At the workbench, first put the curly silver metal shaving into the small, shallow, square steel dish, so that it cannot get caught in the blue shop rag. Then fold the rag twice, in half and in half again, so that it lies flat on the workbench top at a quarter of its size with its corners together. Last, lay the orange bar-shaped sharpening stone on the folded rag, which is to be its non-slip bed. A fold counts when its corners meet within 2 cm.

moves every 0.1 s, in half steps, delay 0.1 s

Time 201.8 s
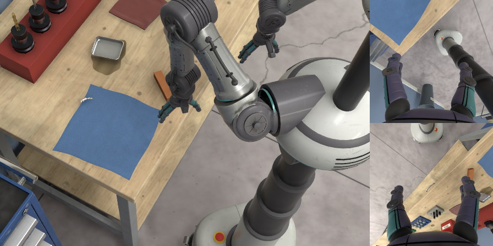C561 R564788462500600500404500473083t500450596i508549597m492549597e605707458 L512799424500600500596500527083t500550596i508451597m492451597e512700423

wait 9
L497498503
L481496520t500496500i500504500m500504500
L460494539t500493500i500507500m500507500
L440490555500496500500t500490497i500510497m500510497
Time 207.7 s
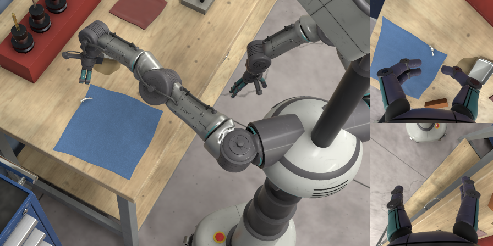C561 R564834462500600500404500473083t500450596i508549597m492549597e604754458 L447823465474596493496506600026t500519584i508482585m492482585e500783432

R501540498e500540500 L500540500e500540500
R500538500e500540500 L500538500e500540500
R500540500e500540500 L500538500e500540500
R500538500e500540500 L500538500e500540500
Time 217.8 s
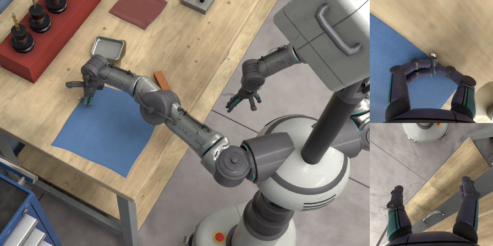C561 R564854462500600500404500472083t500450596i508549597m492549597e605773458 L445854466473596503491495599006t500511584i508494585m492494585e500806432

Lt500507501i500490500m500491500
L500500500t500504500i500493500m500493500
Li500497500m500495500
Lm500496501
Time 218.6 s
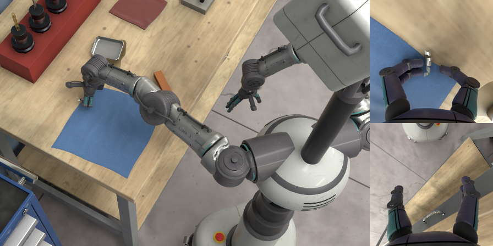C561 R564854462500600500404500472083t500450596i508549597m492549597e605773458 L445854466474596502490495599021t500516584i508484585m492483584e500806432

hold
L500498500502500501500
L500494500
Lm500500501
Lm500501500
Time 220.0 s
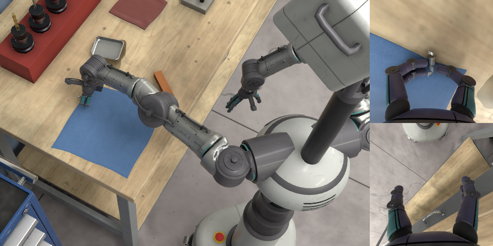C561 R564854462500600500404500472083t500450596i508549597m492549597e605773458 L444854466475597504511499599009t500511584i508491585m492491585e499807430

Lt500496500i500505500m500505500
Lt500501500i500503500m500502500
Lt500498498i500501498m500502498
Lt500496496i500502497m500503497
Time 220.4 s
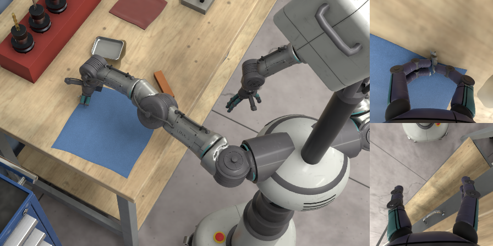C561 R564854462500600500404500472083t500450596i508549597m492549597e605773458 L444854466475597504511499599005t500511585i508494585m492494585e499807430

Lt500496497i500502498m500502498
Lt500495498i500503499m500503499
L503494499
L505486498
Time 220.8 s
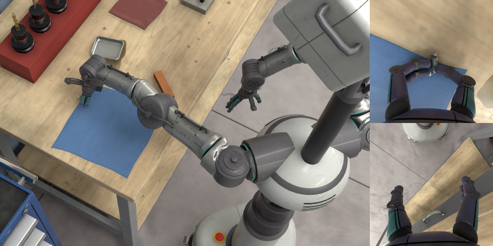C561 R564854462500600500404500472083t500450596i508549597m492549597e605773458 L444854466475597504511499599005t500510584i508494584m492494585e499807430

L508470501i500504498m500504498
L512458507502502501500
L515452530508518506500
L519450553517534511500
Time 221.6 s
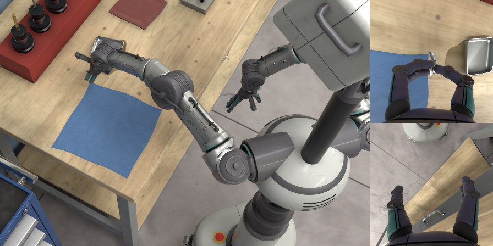C561 R564854462500600500404500472083t500450596i508549597m492549597e605773458 L452838482467589532548487587002t500509584i508497583m492493585e510787436

L530492567523546533500
L530498567521544537500
L527506564519538536500
L523512559516532533500
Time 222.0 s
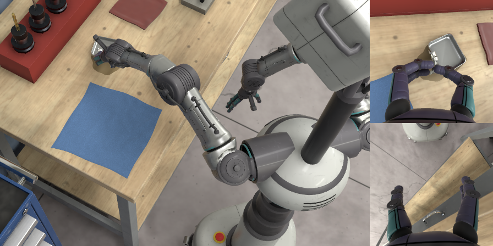C561 R564854462500600500404500472083t500450596i508549597m492549597e605773458 L459837498461572558577491563002t500509584i508498583m492493585e510785436

L515522547511520524500
L508526534505510513500
L504518517
hold
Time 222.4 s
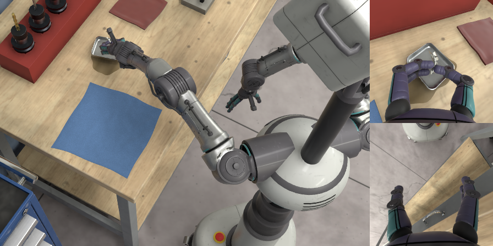C561 R564854462500600500404500472083t500450596i508549597m492549597e605773458 L461841507459562567585500552002t500509584i508498583m492493585e509792438

hold
hold
hold
L495510507
L491520511
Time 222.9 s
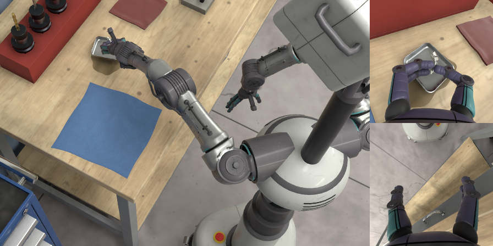C561 R564854462500600500404500472083t500450596i508549597m492549597e605773458 L461842508459562567585500552002t500509584i508498583m492493585e509795438

L493528510498500499500
L498532506
L498526504
L499514502
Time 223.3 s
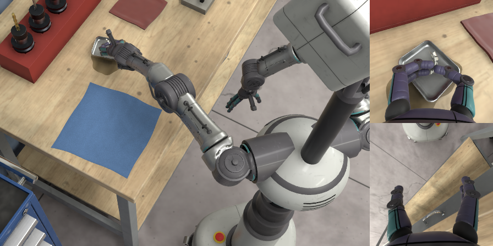C561 R564854462500600500404500472083t500450596i508549597m492549597e605773458 L460849510459562567585500552002t500509584i508498583m492493585e509804440

L500506500
hold
hold
Lt500497498i500501500m500504498
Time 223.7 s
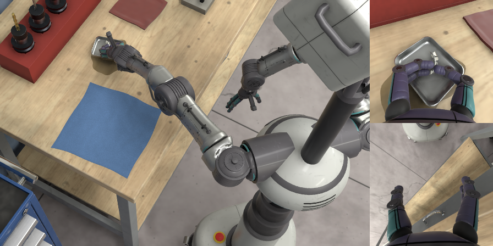C561 R564854462500600500404500472083t500450596i508549597m492549597e605773458 L460850510459562567585500552002t500509584i508498583m492493585e509805440

Lt500499499i500501500m500501499
Lt500501500i500499500m500499500
hold
Lt500502500i500498500m500499500
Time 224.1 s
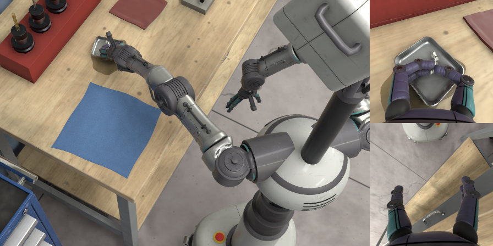C561 R564854462500600500404500472083t500450596i508549597m492549597e605773458 L460850510459562567585500552003t500509584i508497583m492493585e509805440

Lt500504500i500493501m500496500
Li500492501m500495499
Lt500502500i500493501m500496499
Li500496501
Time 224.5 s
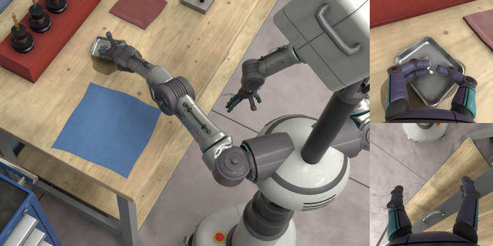C561 R564854462500600500404500472083t500450596i508549597m492549597e605773458 L460850510459562567585500552012t500513584i508490584m492489585e509805440

hold
L501498498
L502492496
L505482493
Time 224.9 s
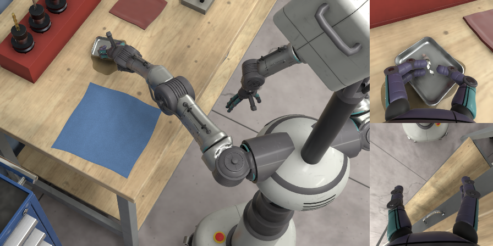C561 R564854462500600500404500472083t500450596i508549597m492549597e605773458 L460849509459562567585500552013t500513584i508489584m492488585e509803440

L507470488
L509462484
L509460484
L508466486
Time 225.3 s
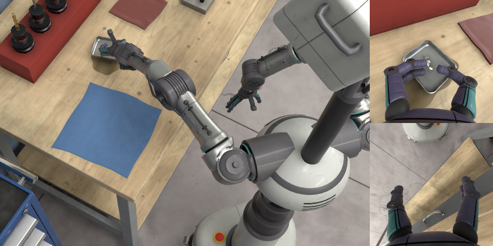C561 R564854462500600500404500472083t500450596i508549597m492549597e605773458 L461843507459562567585500552013t500513584i508489584m492488585e509794438

L506480492498500499500
hold
hold
hold
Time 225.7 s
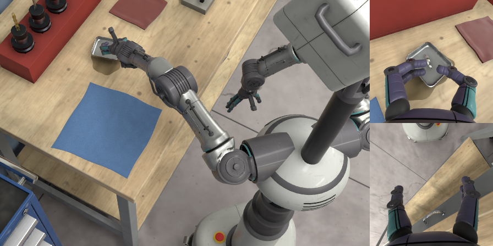C561 R564854462500600500404500472083t500450596i508549597m492549597e605773458 L462839506460563566585500552013t500513584i508489584m492488585e510789437

Lt500501502i500498502m500499502
Lt500509509i500491509m500492509
Lt500521513i500477513m500478513
Lt500530510i500468510m500469510
Lt500527503i500472503m500472503
Lt500518499i500483499
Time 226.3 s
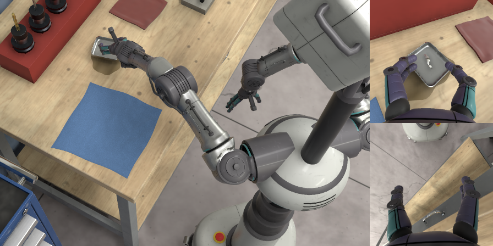C561 R564854462500600500404500472083t500450596i508549597m492549597e605773458 L462839506460563566585500552064t500537598i508462598m492462598e510789437

hold
hold
hold
L491494481497504501500t500496500i500504500m500504500
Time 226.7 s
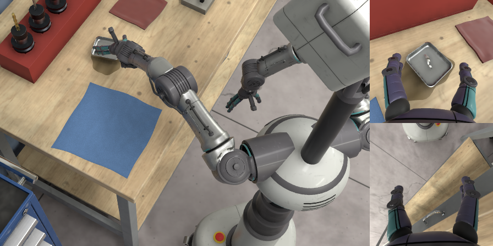C561 R564854462500600500404500472083t500450596i508549597m492549597e605773458 L462839506460563566585500552083t500550596i508451597m492451597e510789437

L484490461491508501500t500492500i500508500m500507500
L481494448480518500500t500490500i500510500m500510500
L476500444471528503500t500489500i500510500m500510500
L473504441467534501500t500491500i500510500m500511500
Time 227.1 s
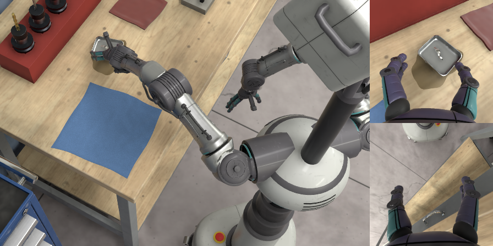C561 R564854462500600500404500472083t500450596i508549597m492549597e605773458 L458839495468572562592507539067t500539596i508461597m492461597e505784430

L473506441467536501500t500493500i500511500m500511500
L475508442470538500500t500495500i500511500m500511500
L476512444470538498500t500495500i500511500m500511500
L476518449473538497500t500494500i500511500m500511500
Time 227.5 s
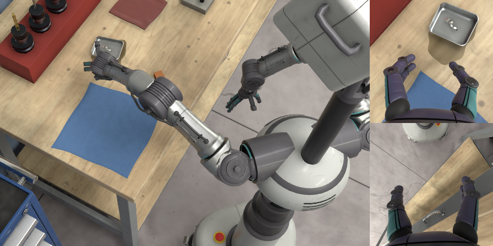C561 R564854462500600500404500472083t500450596i508549597m492549597e605773458 L453841482484585550599513509046t500532596i508474597m492474597e499787425

L478520454478534495500t500493500i500505500m500505500
L484520461486522496500t500492500i500505500m500504500
L488520471494512498500
L495512485t500495500
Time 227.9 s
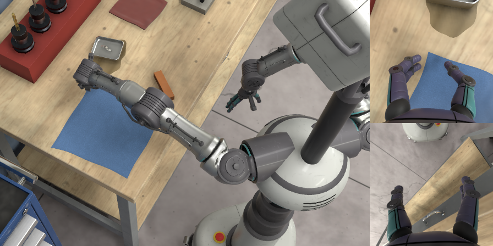C561 R564854462500600500404500472083t500450596i508549597m492549597e605773458 L449846474495591542599511489031t500523596i508481597m492481597e495795423

Lt500498499i500502499m500502499
Lt500493499i500505499m500506499
L500498500t500498500i500499500m500501500
L500502500497500501500i500498500m500499500
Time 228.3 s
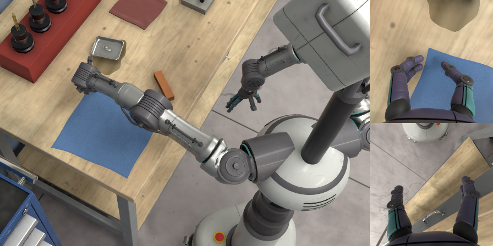C561 R564854462500600500404500472083t500450596i508549597m492549597e605773458 L449846473495591542599510489023t500518596i508484596m492484596e495795423

L504516502493500501500
L507530503489498500500i500499500
L506528502
L502518501
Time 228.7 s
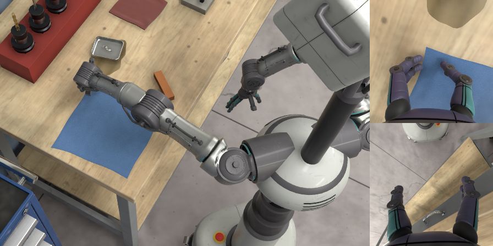C561 R564854462500600500404500472083t500450596i508549597m492549597e605773458 L450851473495593537599510489026t500519596i508482597m492482597e495798425

L500508500500500500500
hold
hold
L498504499499500502500t500499500i500501500m500501500
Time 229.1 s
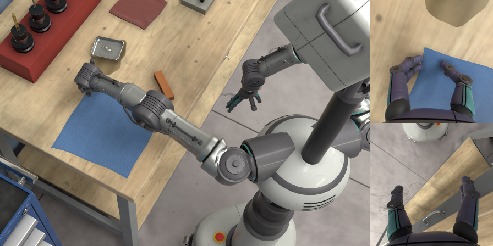C561 R564854462500600500404500473083t500450596i508549597m492549597e605773458 L450852473495593537599510489025t500519596i508482597m492482597e495799425

Lt500496500i500505500m500505500
L500506500500500504500
Li500505500m500505500
L498506499500500506500t500496500i500505500m500505500
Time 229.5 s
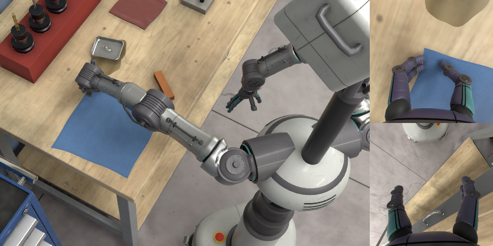C561 R564853462500600500404500472083t500450596i508549597m492549597e605773458 L450852473493593537599512489019t500516595i508486597m492486597e495798425

L498504499500500506500i500505500m500505500
L498506499501500509500t500497501i500505500m500505500
L497506501501500509500t500497501i500505500m500505500
L498506499501500509500t500497501i500505500m500505500
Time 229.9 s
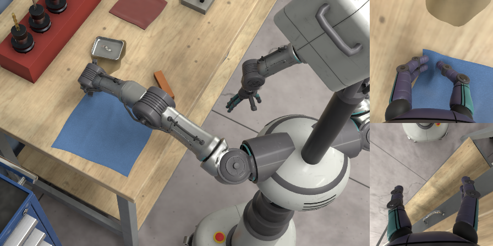C561 R564853462500600500404500472083t500450596i508549597m492549597e605773458 L450852473489592537598516489011t500513595i508491597m492491597e496795425

L498506499501500509500t500497501i500505500m500505500
Lt500497501i500505500m500505500
Lt500497501i500505500m500506500
Lt500496501i500506500
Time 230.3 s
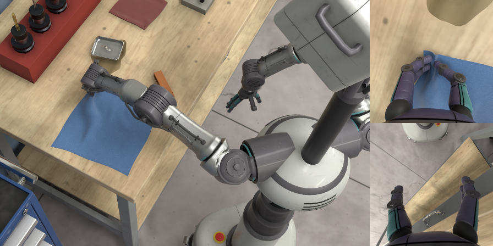C561 R564853462500600500404500472083t500450596i508549597m492549597e605773458 L450851473484591538597521489001t500508596i508497597m492494597e497792425

Lt500495500i500506500m500507499
Lt500494500m500507499
L501504498t500493499m500508499
L507496494498504499500t500493499
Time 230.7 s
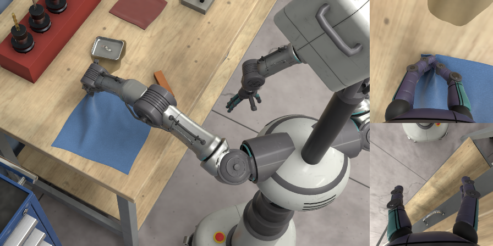C561 R564854462500600500404500472083t500450596i508549597m492549597e605773458 L450851473484591538597521489000t500505597i508500598m492495599e497792425

L515484491498508499500t500495497i500505497m500507497
L520468489500510500500t500488494i500509495m500512494e499460478
L522460483500512500500t500487493i500510495
L521460481498512499500t500489495i500507497m500511495
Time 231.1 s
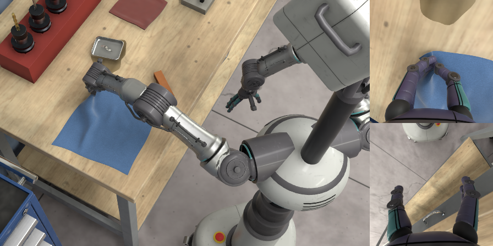C561 R564854462500600500404500472083t500450596i508549597m492549597e605773458 L454845471487592538596521482000t500503597i508503597m492496599e497784420

L519462482498510499500i500506497
L518468484500508500500
L513474486500508500500t500491495
L506486492
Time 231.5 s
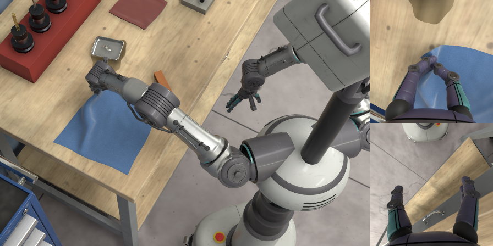C561 R564853462500600500404500473083t500450596i508549597m492549597e605773458 L457838467490592538595521475000t500502597i508502597m492496599e498776416

L503496499
Lt500491495i500507496
Lt500490494i500508495m500508495
Lt500488493i500509494m500509494
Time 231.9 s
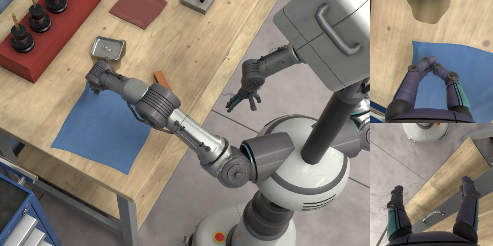C561 R564854462500600500404500472083t500450596i508549597m492549597e605773458 L457838467490592538595521475000t500500595i508503596m492502596e499776416

Lt500501500i500496500m500498500
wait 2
Lt500496498i500502498m500503498
Lt500498500i500501500m500502499
Lt500499500i500501500m500502499
hold
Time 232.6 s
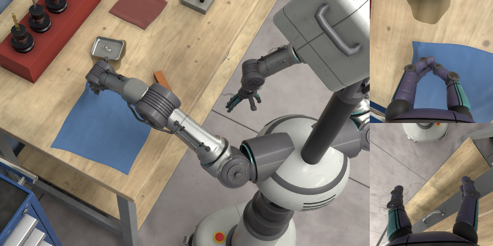C561 R564854462500600500404500472083t500450596i508549597m492549597e605773458 L457838467490592538595521475000t500501595i508500596m492499597e499776416

Lt500501500i500500499m500501500
Li500499500
Lm500501499
Lt500499499i500500499m500502499
Li500501500
Li500501500m500502499
Lt500499499
hold
hold
Li500501499
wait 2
Lt500498499m500503499
hold
L505500493498500499500
L516500478491500496500t500499499
L527502462483500495500m500502499
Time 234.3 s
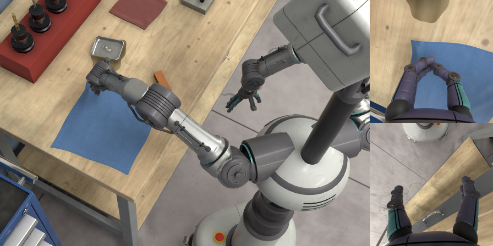C561 R564854462500600500404500472083t500450596i508549597m492549597e605773458 L459838465491593535595519474000t500501595i508500596m492499597e499774415

L538506446474500494500
L546508437468500493500
L548510433468500493500
L548514433469500491500
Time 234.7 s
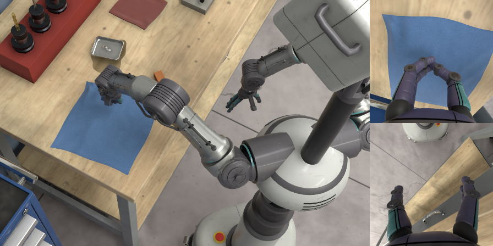C561 R564854462500600500404500472083t500450596i508549597m492549597e605773458 L468840452496599514595508471000t500501594i508500596m492500597e505767415

L547520435474500494500i500499500
L544526438480500496500i500499500
L534534451
L525540467
